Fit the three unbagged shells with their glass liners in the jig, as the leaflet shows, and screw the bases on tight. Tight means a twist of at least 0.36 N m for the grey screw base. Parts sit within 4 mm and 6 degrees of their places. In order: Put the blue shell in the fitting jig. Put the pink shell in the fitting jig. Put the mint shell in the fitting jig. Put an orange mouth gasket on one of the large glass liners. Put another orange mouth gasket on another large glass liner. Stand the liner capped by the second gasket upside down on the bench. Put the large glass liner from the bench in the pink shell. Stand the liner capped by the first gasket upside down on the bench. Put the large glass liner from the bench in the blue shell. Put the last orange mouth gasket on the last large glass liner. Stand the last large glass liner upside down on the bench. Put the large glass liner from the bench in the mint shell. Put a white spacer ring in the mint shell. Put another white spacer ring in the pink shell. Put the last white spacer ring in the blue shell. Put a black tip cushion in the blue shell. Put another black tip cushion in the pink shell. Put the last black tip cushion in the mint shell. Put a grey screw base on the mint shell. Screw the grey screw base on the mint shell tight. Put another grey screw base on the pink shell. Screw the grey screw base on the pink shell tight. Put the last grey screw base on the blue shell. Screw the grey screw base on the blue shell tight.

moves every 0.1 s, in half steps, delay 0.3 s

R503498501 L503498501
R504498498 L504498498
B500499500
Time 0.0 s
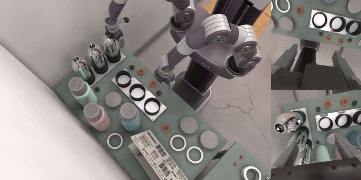C569 R459791436500600500570500429094e498676439 L526787366500600500430500571094e565672370

R507498496 L507498496 B500498500
R507498496 L507498496 B500497500
R508498494 L508498494 B500495500
R512498492 L512500492 B500494500
R513498491 L513500491 B500493500
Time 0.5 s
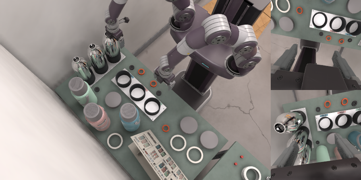C569 R459791436500600500570500429094e498675439 L526787365500600500430500571094e565672370

R512496489 L513498491 B500493500
R514496488 L514498488 B500492500
R518498486 L517498485 B500490500
R517498485 L517498485 B500489500
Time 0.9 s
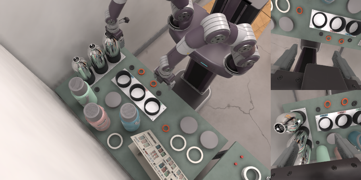C569 R459791436500600500570500429094e497675439 L526787366500600500430500572094e564672370

R517498485 L517498485 B500489500
R519498484 L519500484 B500488500
R521498480 L522498482 B500487500
R523498479 L521498480 B500486500
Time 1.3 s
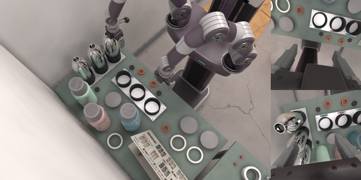C569 R459791436500600500570500429094e496674441 L526787365500600500430500571094e562671372

R521498480 L523498479 B500486500
R523498479 L523500479 B500485500
R525498478 L525500478 B500485499
R525498478 L525498478 B500484499
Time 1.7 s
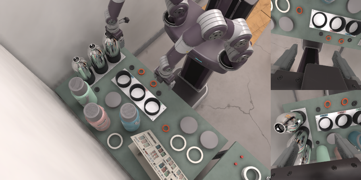C569 R459791436500600500570500428094e494673442 L526787366500600500430500572094e561670373

R527498477 L524498477 B500484500
R526498476 L526498476 B500483500
R526498476 L528498475 B500483500
R526498476 L526498476 B500483500
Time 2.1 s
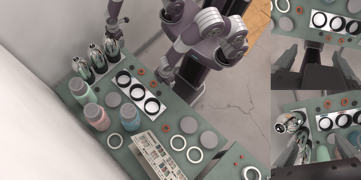C569 R459791436500600500570500428094e491672444 L525787366500600500430500572094e558669375

R524498477 L527500477 B500483500
R528498475 L528500475 B500482500
R528498476 L526498476 B500483500
R527498477 L527498477 B500483500
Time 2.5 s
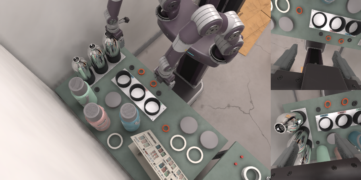C569 R459791436500600500570500428094e489671446 L525787366500600500430500572094e556668377

R526498476 L527498477 B500483500
R526498476 L526498476 B500483500
R524498477 L524498477 B500483500
R523498479 L523500479 B500484500
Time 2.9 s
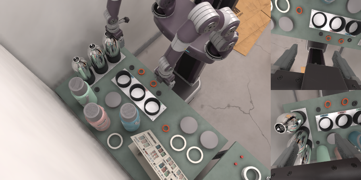C569 R459791436500600501570500428094e486670448 L526787366500600500430500572094e553667379

R523498479 L525500478 B500484500
R523498479 L525498478 B500485500
R523498479 L521498480 B500486500
R523498479 L521498480 B500486499
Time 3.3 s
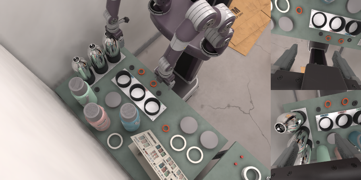C569 R459791436500600500570500428094e484670450 L525787366500600500430500572094e551667381

R520498481 L521500480 B500486499
R519498484 L519500484 B500487500
R518500486 L518498486 B500488500
R518500486 L517498485 B500489500
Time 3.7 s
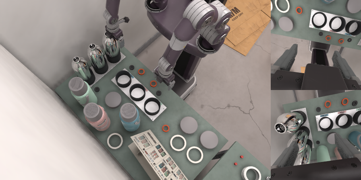C569 R459790436500600501570500428094e482669452 L525787366500600500430500572094e549666383

R518498486 L515498486 B500490500
R516498487 L516500487 B500491500
R512498489 L515498490 B500492500
R511498490 L512498492 B500493500
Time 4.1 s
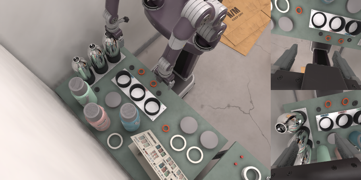C569 R458791437500600500570500428094e480669453 L525787366500600500430500572094e547666385

R512498492 L510498493 B500494500
R510498493 L508500494 B500495500
R507498496 L508500494 B500496500
R505498497 B500497500
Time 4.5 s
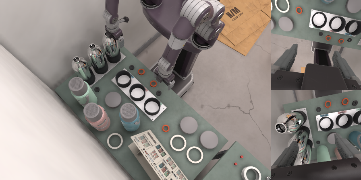C569 R458791437500600500570500428094e479669455 L525787366500600500430500572094e546666386

L504498498
hold
hold
hold
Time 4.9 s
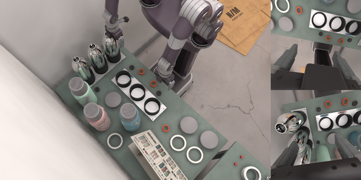C569 R458790437500600500570500428094e479669455 L525787366500600500430500572094e546666386

hold
hold
R497498499497500504500 L497502499497500504500
R495496496496500505500 L490506494495500507500
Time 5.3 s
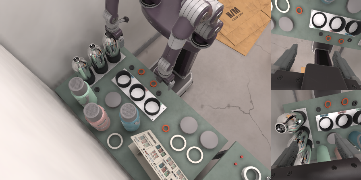C569 R459790437500600500570500428094e479669455 L525787366500600500430500572094e546666386

R491494491491500509500 L483510489490500512500
R486494487488500513500 L476516483484502517500
R484494486488502515500 L470518481481502521500
R483492484486502516500 L468518481481502521500e509528513
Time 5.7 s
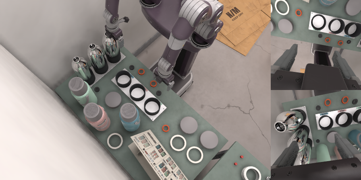C569 R458790436498600498570500428094e479669455 L523788365497600498430500572094e545667386

R483492484485500514500e509498509 L469518480481502521500e533546535
R485492488485500514500e512502514 L470516481481502521500e550556549
R484492486486500516500 L470514481481502521500
R484490486486500516500 L473516482481502521500
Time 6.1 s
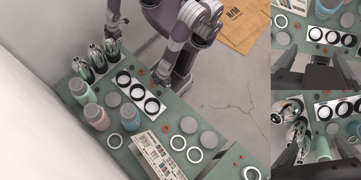C569 R454789432487598488569501428094e482668457 L517793360483597485431500573094e544671386

R486492487487500514500 L477514482484500517500
R489496488489500510500 L478512487488500515500
R491496491491500509500 L479510490491502513500
R488494495491502509500 L482510491491502513500
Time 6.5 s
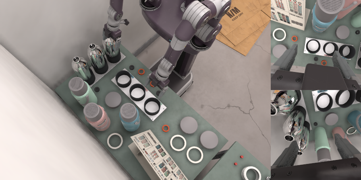C569 R450787429476594478569501427094e484669460 L511797356469591472432500574094e551681393

R488492495491502509500 L484510490488502513500
R491492491491500509500 L484510490488502513500
R493492490491500509500 L483510489488500513500
R490492489490500512500 L478512484486500516500
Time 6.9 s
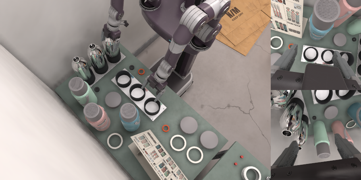C569 R447787427469591472568500427094e484669460 L506799353461585466433499574094e550686392

R486492487487500514500 L473516482483502520500
R484492486486500516500 L473518482481502521500
R484490486486502516500 L473516482481502521500
R484490486484502517500 L470516481481502521500
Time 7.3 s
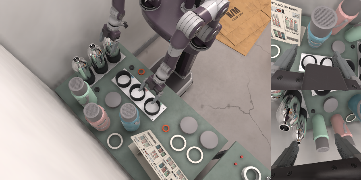C569 R445785424462586466568501427094e484670460 L501802350452577458433499575094e547691390

R484490486484500517500 L470516481481502521500
R486490487485500514500 L471516483481502521500
R486490487487500514500 L474514484481502521500
R491492491490500512500 L481510489486502516500
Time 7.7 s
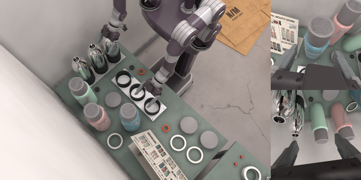C569 R441784421452577457568500426094e483672458 L495806345441563449435499576094e543702387

R495494494493500508500 L490506494491500509500
L496502497496500505500
L500500500
hold
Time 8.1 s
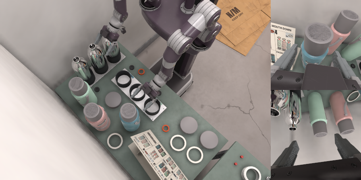C569 R438782418446568451568500426094e481675457 L489809342433549444436500576094e539713384

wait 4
R504498503
hold
hold
hold
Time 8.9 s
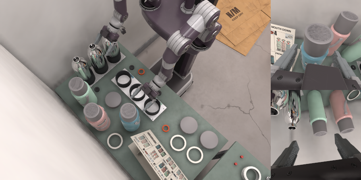C569 R438782418445567450567500426094e480675456 L489810342433547443436500576094e539715384

L499496498
L493496495
L484496490
L478498487
L476496483
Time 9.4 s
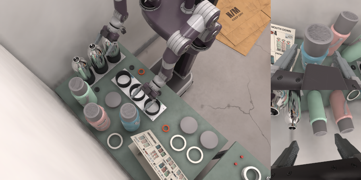C569 R438782418445567450568500426094e480675457 L489809342433547443436500576094e538715384

L473496482
L473496482
L474496484
L481494489
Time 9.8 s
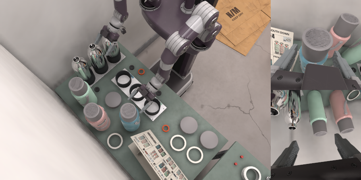C569 R438782418445567450567500426094e480675457 L484809338433547443436500576094e537715383

L491496496
L496496497
L500498500
hold
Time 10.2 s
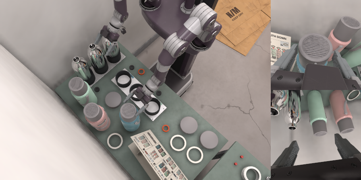C569 R438782418445567450567500426094e480675457 L478809335433547443435500576094e535716382

L501498502
hold
L499498498
L496498497
L492498493
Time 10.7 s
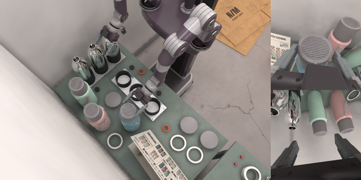C569 R438782418445567450568500426094e480675457 L478809334433547443435500576094e535716382

L489498492
L490498489
L490498489
L491498491
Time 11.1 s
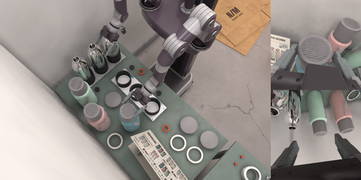C569 R438782418445567450568500426094e480675457 L476809333433547443435500576094e534717382

L495498496
L499498498
hold
hold
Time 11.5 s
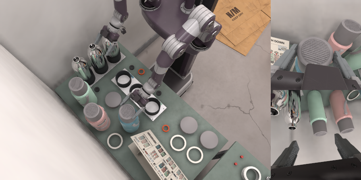C569 R438782418445567450568500426094e480675457 L474809331433547443436500576094e533717381

L503496501500500500460
L503496501500500500460
L501498502498500501490
L501498502498500501490
L503498501500500500490
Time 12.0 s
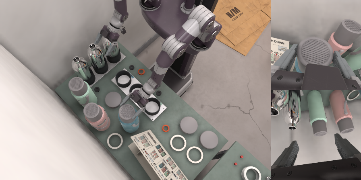C569 R438782418445567450568500426094e480675457 L474809331433547443436500576093e533717380

hold
hold
hold
hold
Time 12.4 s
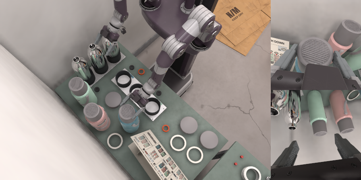C569 R438782418445567450568500426094e480675457 L474809330432547443436500576093e533718380

hold
L501494502
L502490504
L501484502
L504480503
L504478503
L504478503
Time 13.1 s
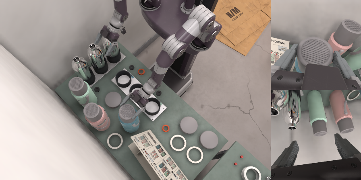C569 R438782418445567450568500426094e480675457 L474808331433547443435500576093e534717381

L501476502
L503478501
L501482502
L502490504
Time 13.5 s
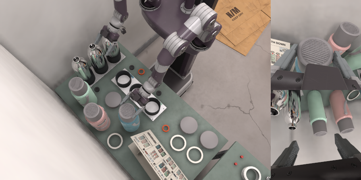C569 R438782418445567450568500426094e481675457 L474805331433548443436500576093e535713381

L501492502
hold
hold
hold
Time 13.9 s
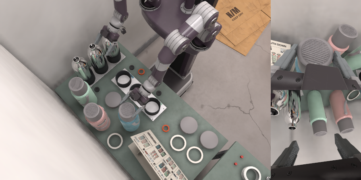C569 R438782418445567450568500426094e480675457 L474801331433547443435500576093e535711382

L507494501502500504500
L513490500505500506500
L521486498509502509500
L528482497513502512500
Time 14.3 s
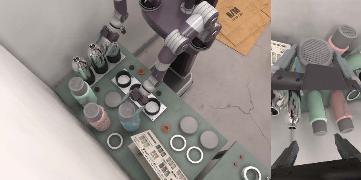C569 R438782418445567450568500426094e480675457 L474801331433547443436500576093e536710382

L533478494514502515500
L535478493516502514500
L536478495516502514500
L533478494514502515500
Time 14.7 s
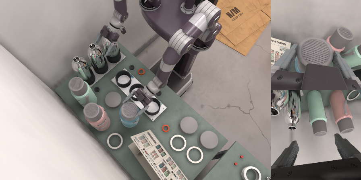C569 R438782418445567450568500426094e480675457 L479798331428547449437487577093e540708380

L531482495516502514500
L529484494516500514500
L529484492516500514500
R501498502 L529484492516502514500
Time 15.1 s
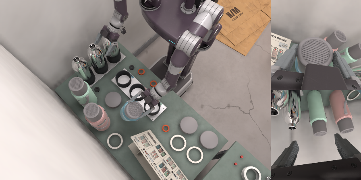C569 R438782418445567450568500426094e480675457 L486794330422545457441470575093e546705376

L529484490516502514500
L527484491516500514500
L528484493516500514500
L529484492517500516500
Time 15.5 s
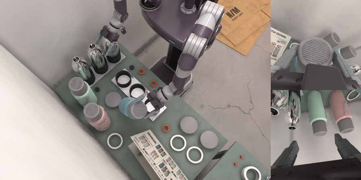C569 R438782418445567450568500426094e480675457 L491792328418543463445456571093e552703372

L527484491517500516500
L526486489516500514500
L524488490516500514500
L522490491516500514500
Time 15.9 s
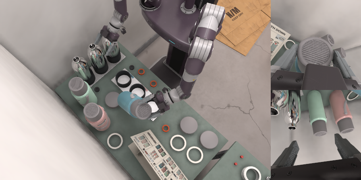C569 R438782418445567450568500426094e480675457 L498789326412538470452439564092e558703368

L515492495512500510500
L511494499507500505500
hold
L504496503502500504500
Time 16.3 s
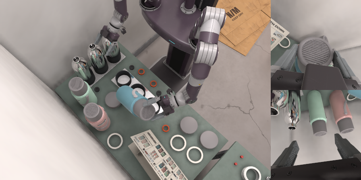C569 R438782418445567450568500426094e480675457 L503787324409533475459428555092e563704363

hold
hold
hold
L499496503
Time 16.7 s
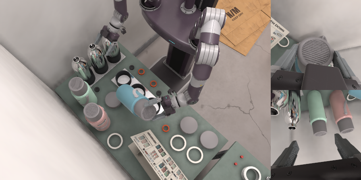C569 R438782418445567450568500426094e480675457 L504787323408532476460426554092e564704362

R499496498496500502500 L501496502504500503500
R498492492494500501500
R496488479486498498500 L504494500505500504500
R493482465479496498500 L508490498508500507500
R492480454473496496500 L510490497508500507500
R495478451470494495500 L509490495508500507500
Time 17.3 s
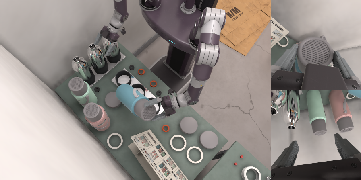C569 R438781417445566449567499426094e480676456 L504786323408531477461425553092e564704362

R497476454470494495500 L509488495509500509500
R499476458473492491500 L510488497509500509500
R501474459474490489500 L511490499508500507500
R506476463473490487500 L511488499510500506500
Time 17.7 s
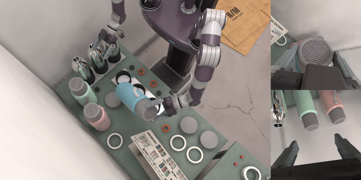C569 R436778407449557436569484430094e478677455 L506785322407529479464421549092e566705361

R507476465473490487500 L510488497511500508500
R507476465475488486500 L508490498509500509500
R509478469475488486500 L510492497509500509500
R512480476475488486500 L510490497510500506500
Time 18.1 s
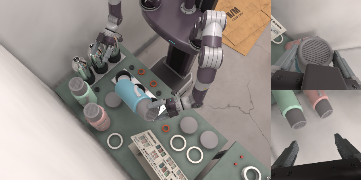C569 R437773398457547423571465439094e476679455 L508783321405526481468416544092e568705359

R515480481477486485500 L510488497510500506500
R519480484478486484500 L510488497509498509500
R520482486480486483500 L510488497509500509500
R520482486482484482500 L510490497508500507500
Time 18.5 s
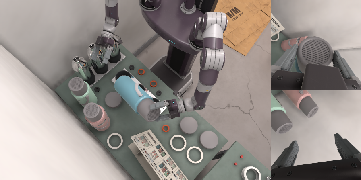C569 R439768391468536412571448453094e472681454 L509782320404523483473412538092e569706358

R520482487483482480500 L510488497509500509500
R519484488485482479500 L510488497511500508500
R520486490486482478500 L510488497511500508500
R521486492487482480500 L510490497509500509500
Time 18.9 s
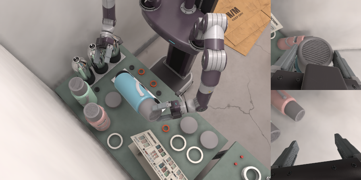C569 R443765387482526405567433469094e469684454 L512780319403519484477408532092e571707357

R521488498489484479500 L510490497508500507500
R523488502491482478500 L510488497510500506500
R526488502492480479500 L510488497511500508500
R528488506494480479500 L510490497511500508500
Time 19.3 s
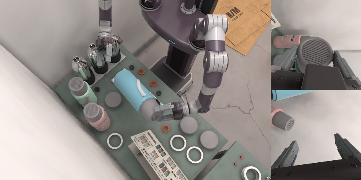C569 R447762384498518402558420484094e465686453 L513778318402515486482405526092e573708355

R527490509495480478500 L509490495509500509500
R524490512495480478500 L509488495509500509500
R523492515497480477491 L512488496511500508500
R522494516500480478500 L512488496510500506500
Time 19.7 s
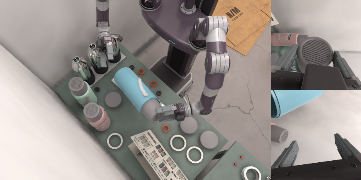C569 R452760384514512402546411496094e462688454 L516777317401511487486403519092e575708354

R520496517501480479488 L510488497510500506500
R522496520501480479500 L508488498509500509500
R523494522502480479487 L510488497509500509500
R521494523504480478500 L510488497511500508500
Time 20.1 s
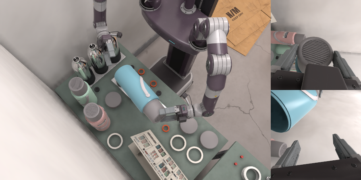C569 R457758386530507405530405503085e459690454 L518775315401507488491401512092e576709353

R519496524505480479489 L510490497511500508500
R520498526506480481500 L507492496510500506500
R518498522505482484496 L505492497507500505500
R511496517503486489500 L504492500505500506500
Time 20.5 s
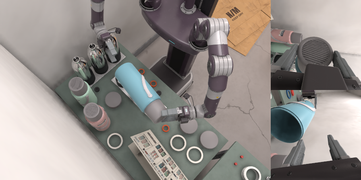C569 R462758390544503410513401504060e457692455 L520773314401503489496400506092e578710352

R505496511502492495500 L504494503
R504498507
hold
L501496502504500503500
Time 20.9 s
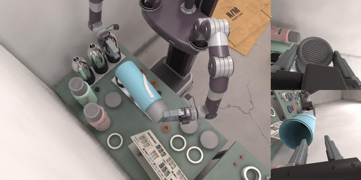C569 R465757394555501417501400500045e455693455 L521772313401500489500400501092e579711351

hold
hold
hold
hold
